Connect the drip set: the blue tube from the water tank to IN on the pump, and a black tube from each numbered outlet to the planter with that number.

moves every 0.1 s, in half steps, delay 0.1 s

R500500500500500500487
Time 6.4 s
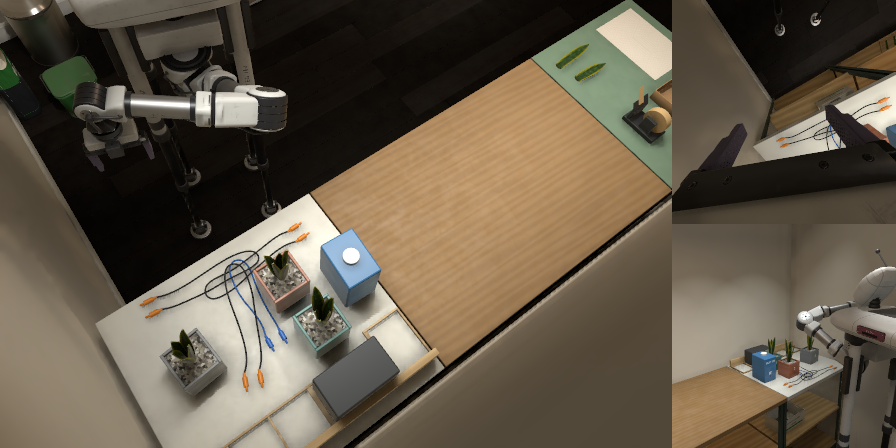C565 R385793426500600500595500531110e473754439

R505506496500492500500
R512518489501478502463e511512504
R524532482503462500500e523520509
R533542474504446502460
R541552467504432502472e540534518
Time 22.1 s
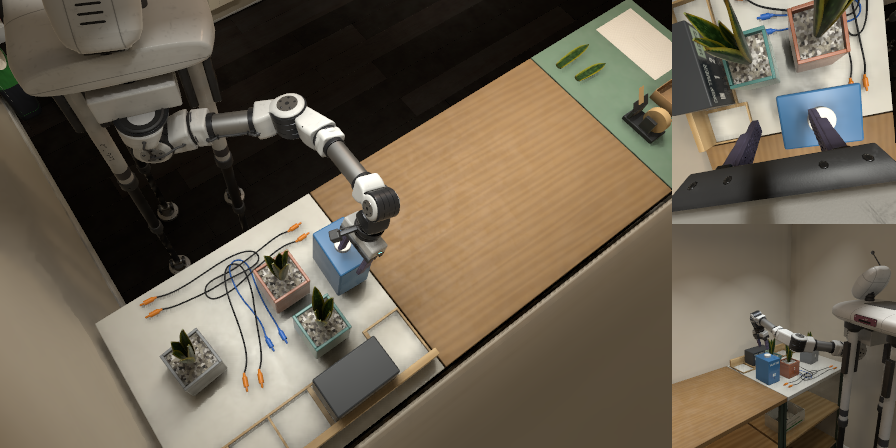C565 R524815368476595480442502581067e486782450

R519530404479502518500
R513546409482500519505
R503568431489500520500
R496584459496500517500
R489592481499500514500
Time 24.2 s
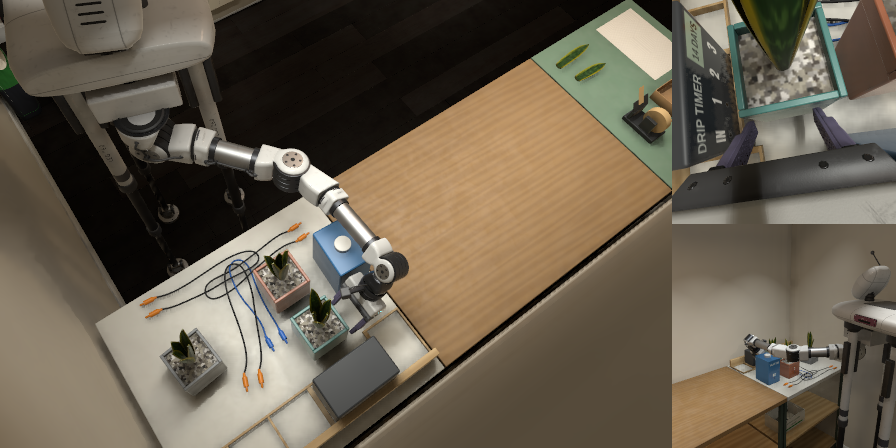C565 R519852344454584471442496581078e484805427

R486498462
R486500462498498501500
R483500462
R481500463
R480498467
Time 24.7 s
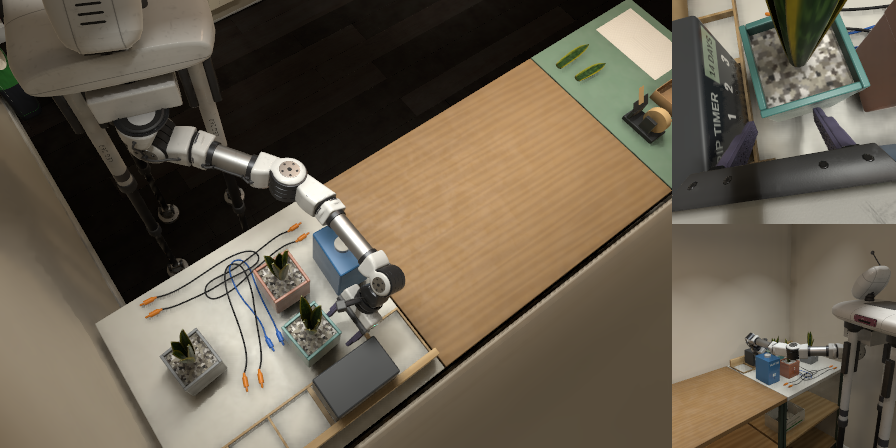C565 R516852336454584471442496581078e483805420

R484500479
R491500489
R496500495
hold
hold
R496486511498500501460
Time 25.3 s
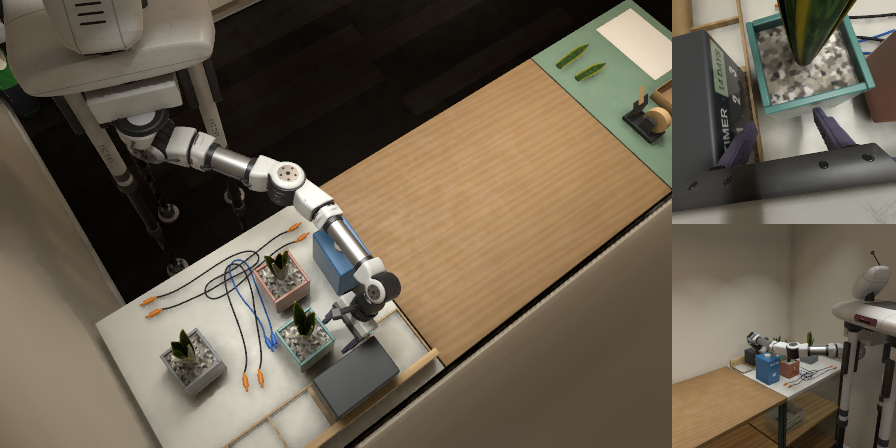C565 R514852333454584471441496581078e482805419

R494472527497498500460
R487458540497498500460
R477450547496498501500
R464452544497500503460
R453458541497500503460
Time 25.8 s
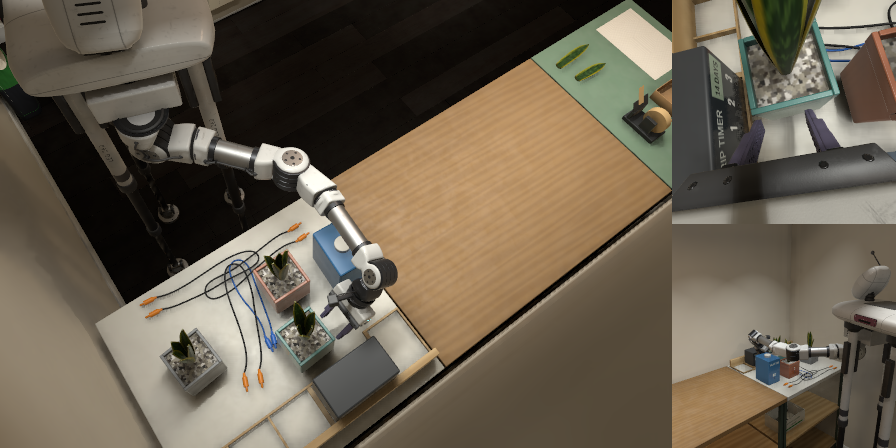C565 R510844341455583468440499580043e486803436

R442468534497502503471
R436476530495502504500
R433486527497504505500
R436498527497502505500
R446516520497502505500
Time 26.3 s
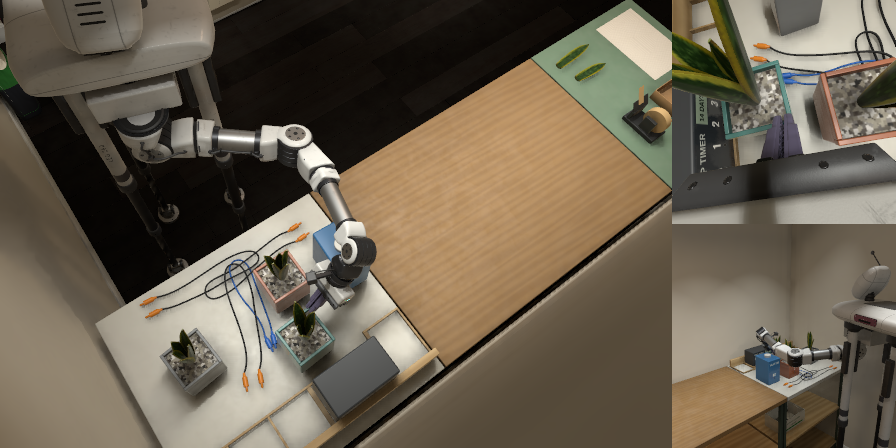C565 R494837350452581466442500581003e486806451

R458532510
R469550495497502505500
R478560484
R486558481497500503500
R494544481497500503500
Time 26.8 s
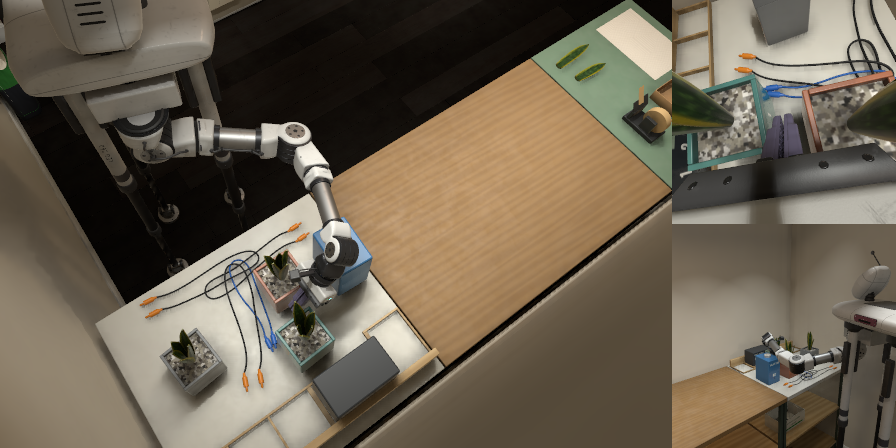C565 R486848349449579464442500582003e485814454

R503524482
R508508482
R511502480
R513502481
R513502481
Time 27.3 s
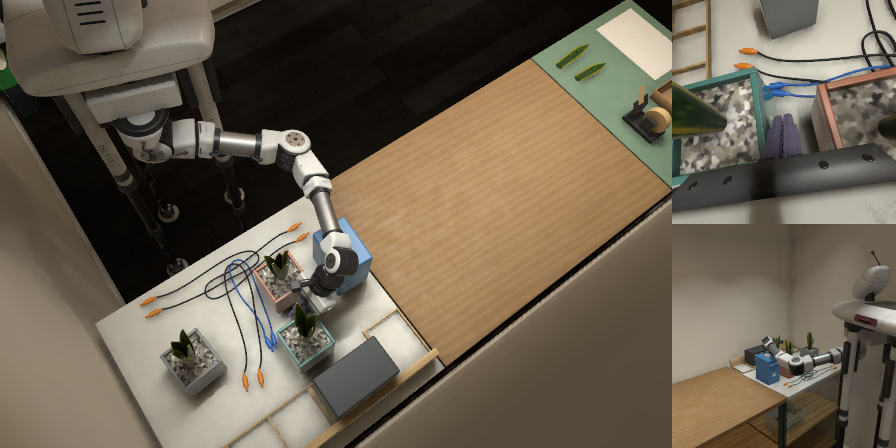C565 R488852344448577463442500582002e485816450

R513502481
R514500480
R514500483
R509500489
R503500495
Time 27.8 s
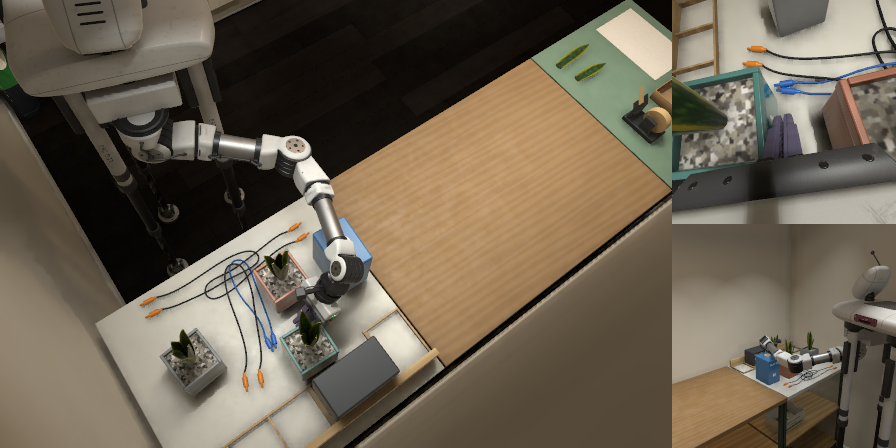C565 R490852341448577463442500582002e485815445

hold
hold
R506502492
R509498489
R508484501
R506464516502498499500
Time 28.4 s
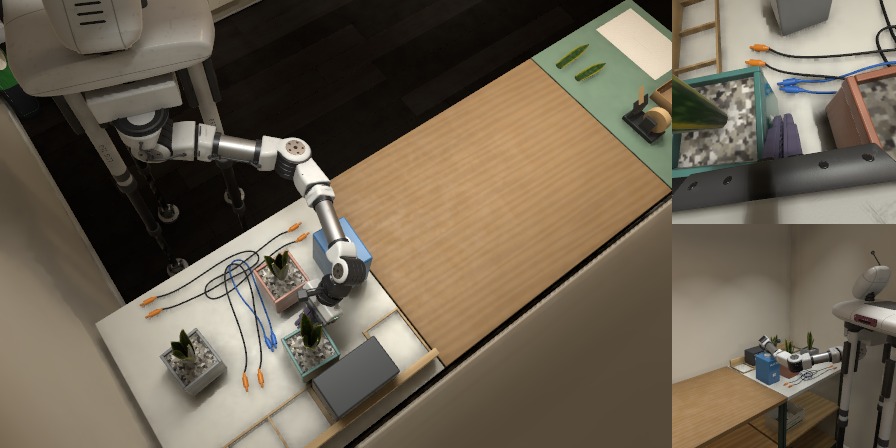C565 R491852340448577464442500582002e485814444

R511444528502498496500
R516436528502500496516
R533438516502500496500
R551446501503500497540
R569468482503500495536
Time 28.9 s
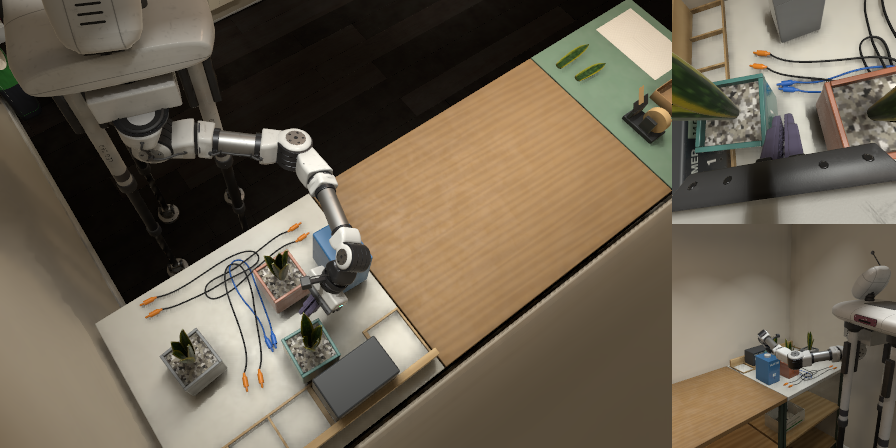C565 R496838345451580464442501581018e487806445

R577490467502500496540
R571524462500500494500
R558550466500500494515
R539570474
R521574482497498497500
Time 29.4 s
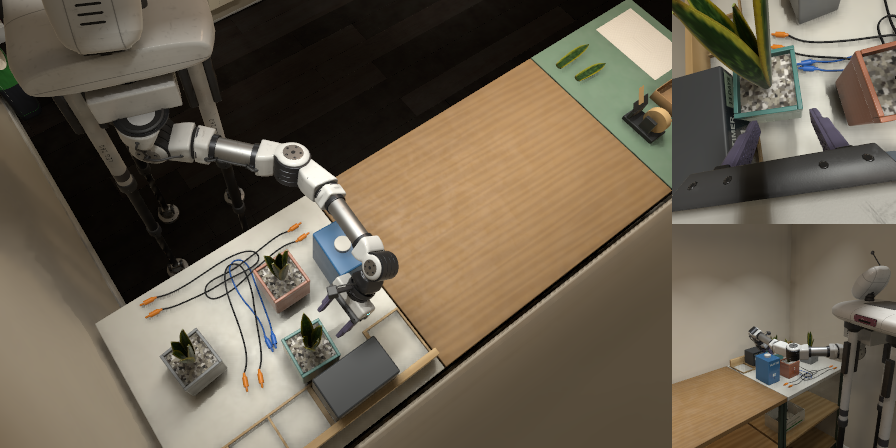C565 R514843337454582465442502581069e485803428

R509570489
R505556496
R502532499
hold
hold
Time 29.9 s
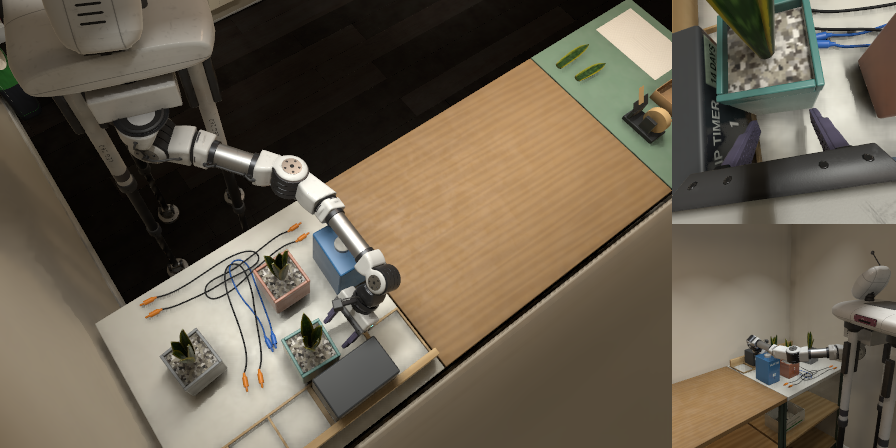C565 R515855335455582464441503581069e484809426

hold
R490498495
R481498490500498497500
R475498487
R478500487
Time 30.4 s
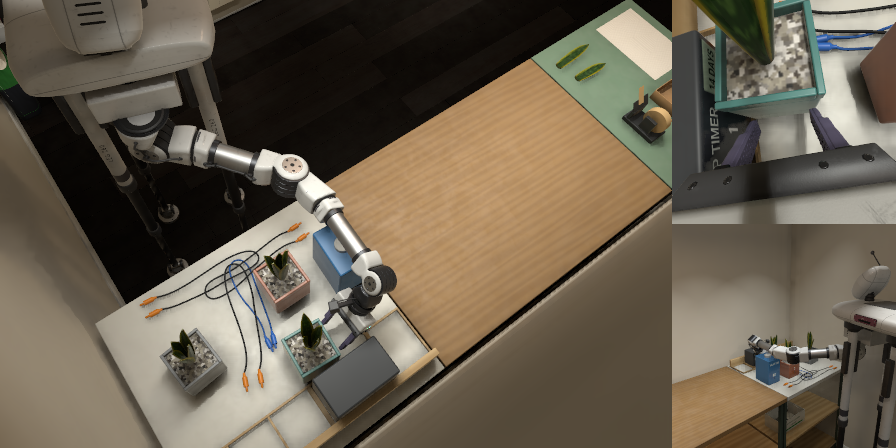C565 R512854334457582464440504580069e484809428

R476500481
R473500478
R468500475
R464500473
R462502472
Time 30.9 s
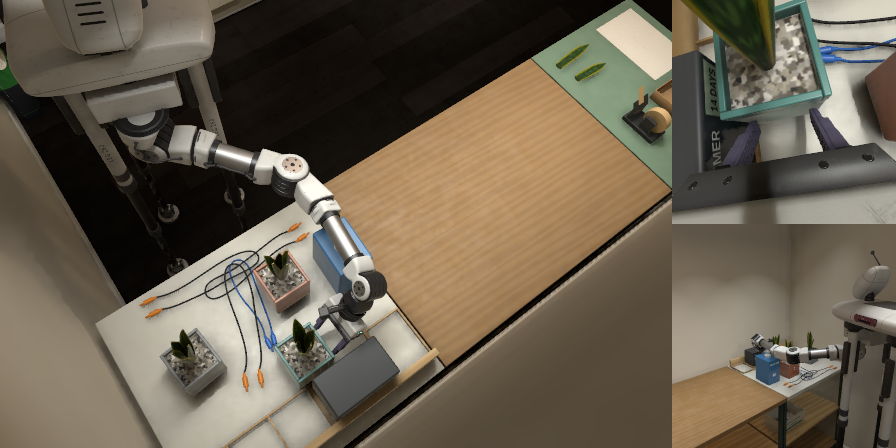C565 R505854329457582464440504580069e484810428

R462502472
R464502473
R466500476
R478500484
hold
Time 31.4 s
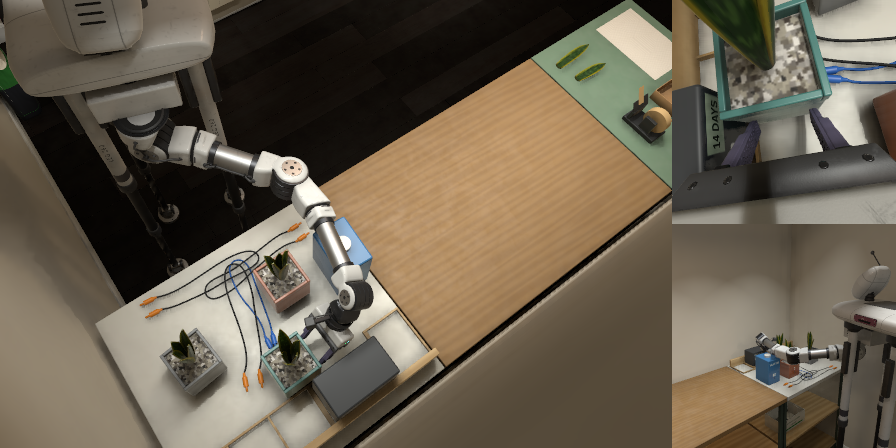C565 R499854324457582464440504580069e484810426

hold
R508486506
R519468515500500503503
R524452527501494502500
R520448535501486502490e513468542
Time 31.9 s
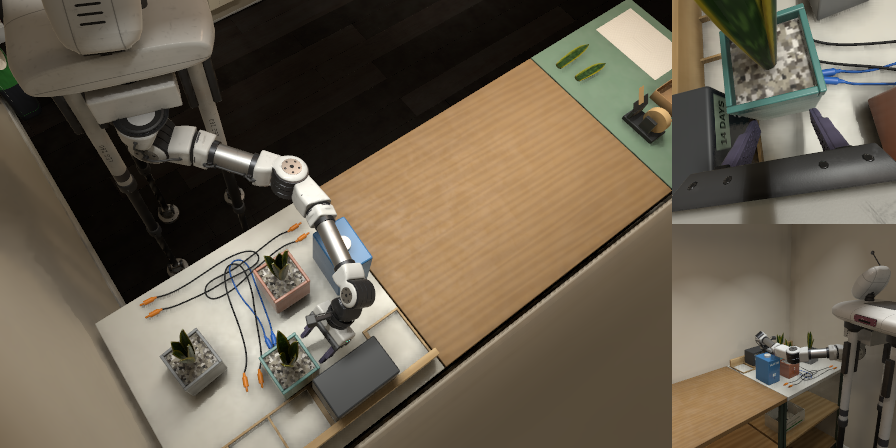C565 R502848328457582463438503579070e484808428

R519440550503472500500e515468578
R518436566506460500478
R517432578506452500500
R514432583505448503488
R514432589505442503500
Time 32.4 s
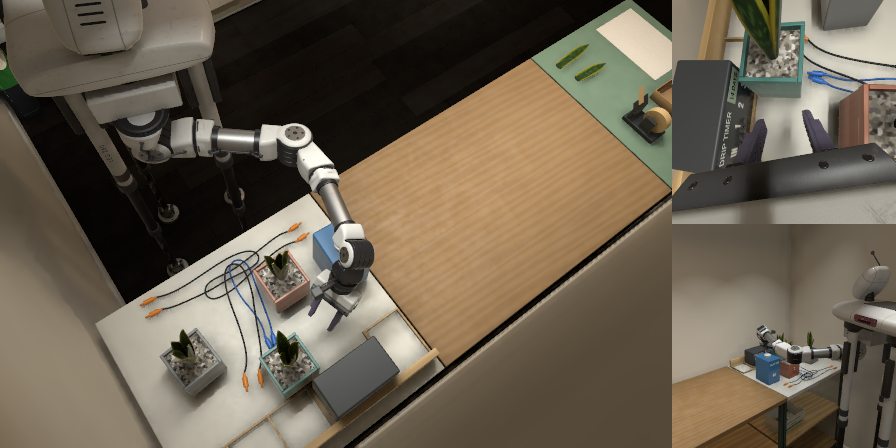C565 R506833343471584454416501554041e487799452

R512430593505438503494
R510432600505430503500
R508438604505422503497
R504450605507416502500
R499460602507416502500
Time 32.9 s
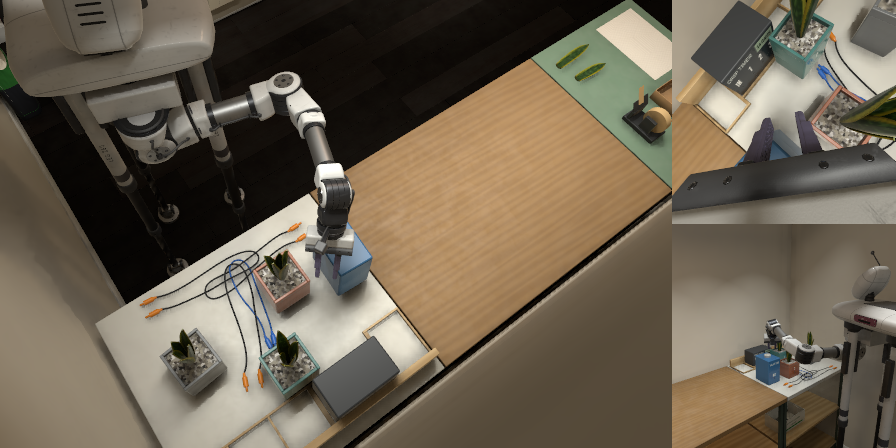C565 R508816371505586449401498486032e479784483

R495472597506414500500
R492482592506414500500
R487492586508414501500e447430543
R483500578510414502500e466454522
R481508570510412502500e490480504
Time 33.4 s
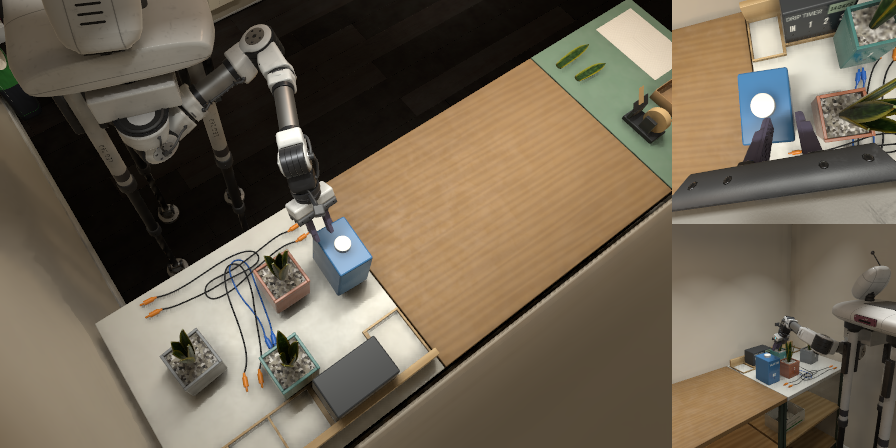C565 R505813393536589471437501423032e465767498

R479518564510412502500e509502489
R472528556508412503500e520508477
R465542549504412505500
R455562539495412504500
R446582529489414502500
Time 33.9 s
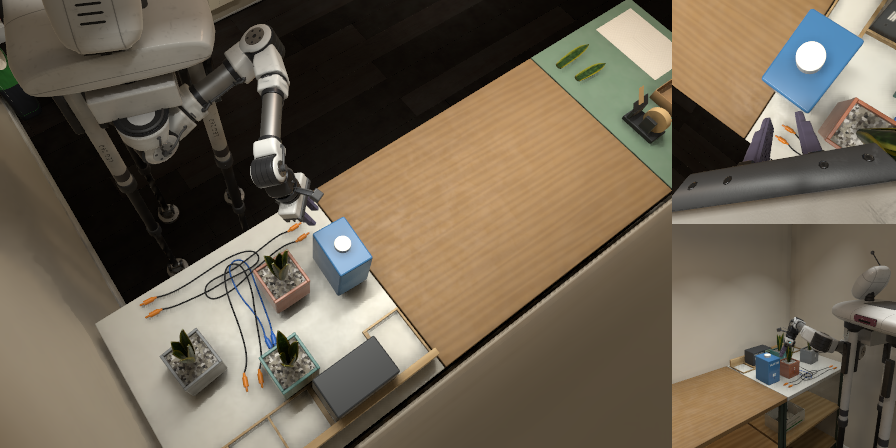C565 R498822405543590502500502400032e467766494

R439598516480422496500
R440608507477430491500
R450606504478440487500
R467596505484452488500
R488576505491470492500
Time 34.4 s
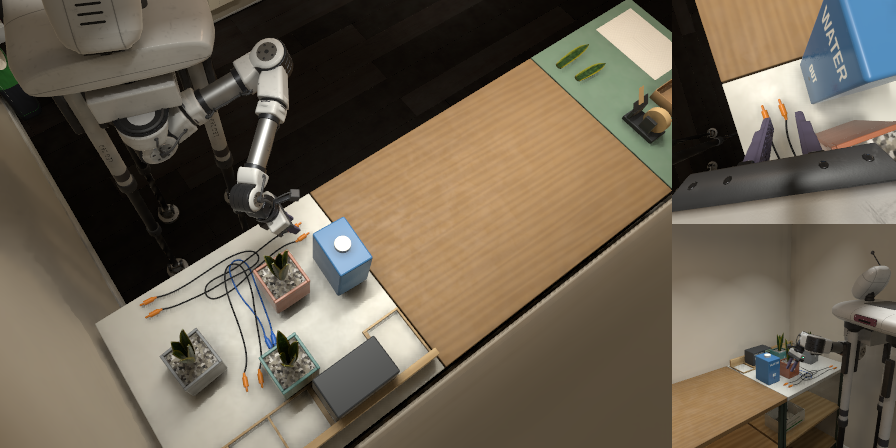C565 R485847408546588512554484417032e474773487

R501554504495486497500
R505528503
R501510502500498500500
hold
hold
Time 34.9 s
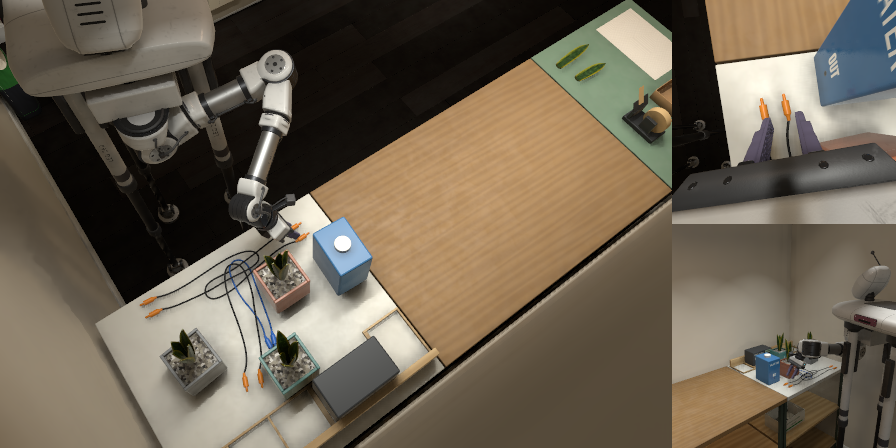C565 R485854408546588514559481421032e476778485

hold
R510516502
R521532503
R528542505
R528540505498498501500
R522536504
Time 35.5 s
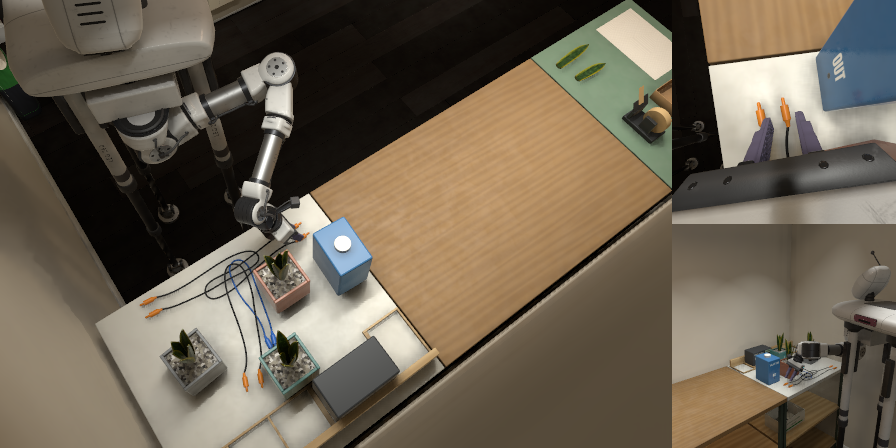C565 R490861409546588514559481422032e477782486

R517528504
R508518503
hold
hold
R500498500500500500468
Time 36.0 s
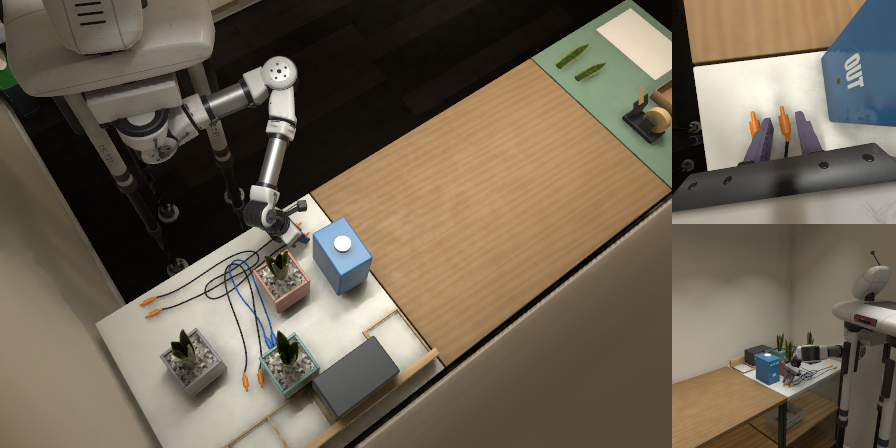C565 R492865410546588513560481422032e477784487

hold
R500500500
hold
hold
hold
hold
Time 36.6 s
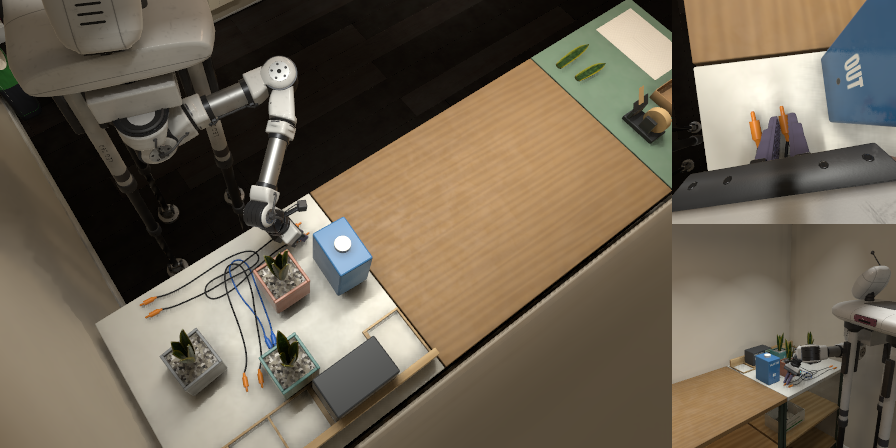C565 R492865410546588513560481422012e477784487

hold
Re500518506
Re499540514
Re497562518
hold
hold
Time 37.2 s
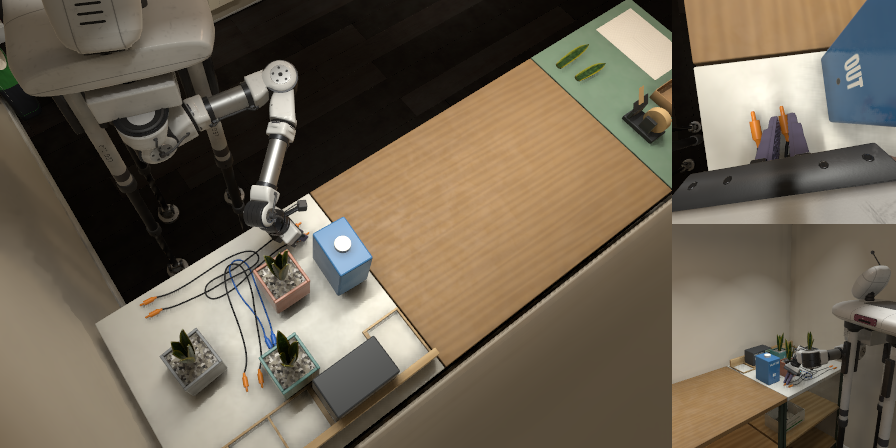C565 R492865410545588513560481422012e476793489

R508480506502502499500e489558520
R516458512503504503500e485540532
R529440525504506507500
R542432533507510508500
R550432539508514512500
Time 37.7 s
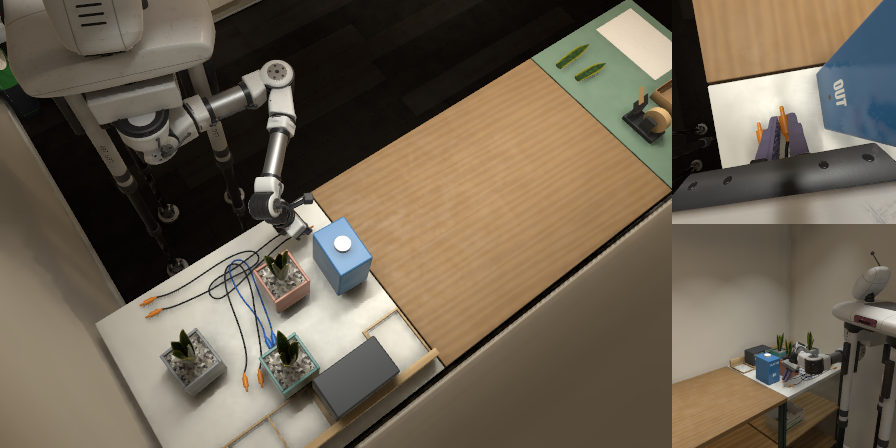C565 R497855414543589514557485419012e473794496

R557434544509514513500
R562432547509516513500
R562426547509520513500
R554418535508532512500e482484521
R540414521506544510500e492522515
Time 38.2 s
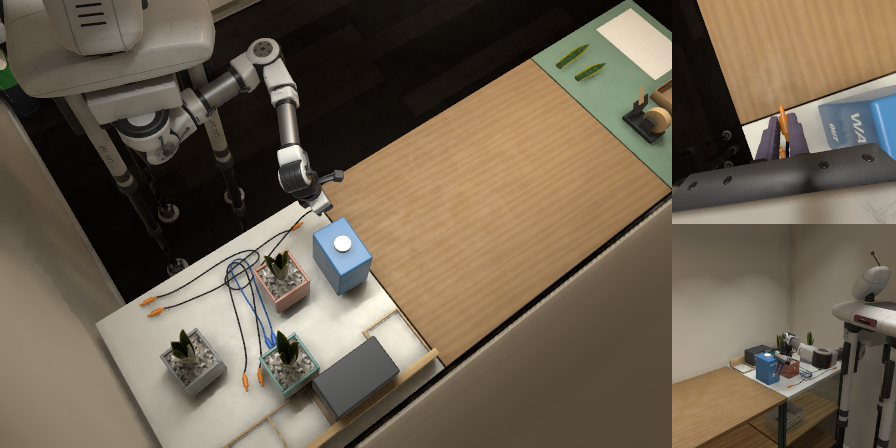C565 R513834425534593513539498408012e466785503

R509426492500556506500e501562507
R478442466494562502500e502570506
R454458442489566499500e504554499
R444466430484566500500
R444476421480566501500
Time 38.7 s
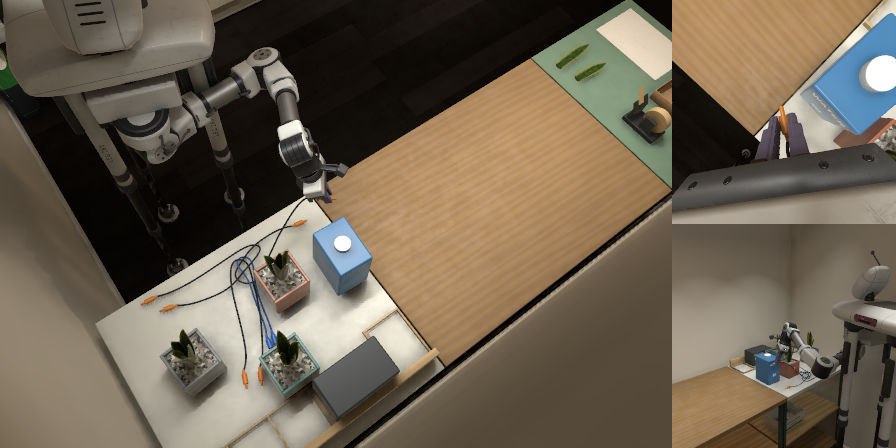C565 R507822416534594490491493401012e467798504

R454482413478564506500
R471490406477564507500
R490496400477562510500
R513502393477556510500
R532506387479550510500
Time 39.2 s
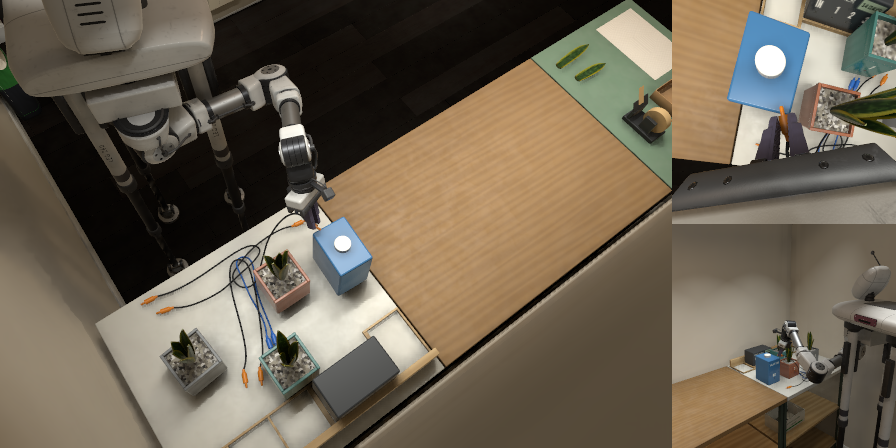C565 R501819392514590458443473423012e473807495

R545510384486540505500
R548512384491532502500
R549514386496522495500
R546518388501514492500
R538532395502506490500
